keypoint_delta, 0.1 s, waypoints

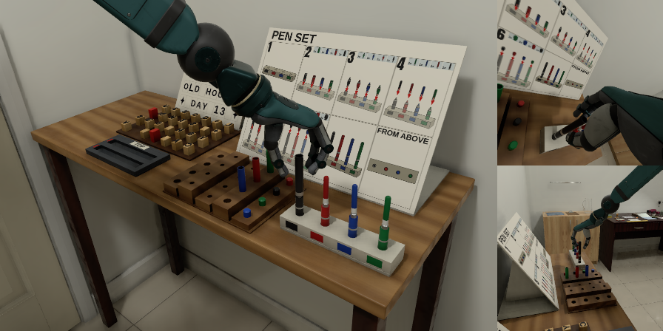R 56 336 591, 6 100 1, 99 -6 15, 30, tips 15 24 124, 24 69 126, 6 69 125. Camera 1257, -3 48 87, 100 7 0

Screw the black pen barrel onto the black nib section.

R500500500512499502488501498t500505500i500493500m500494500
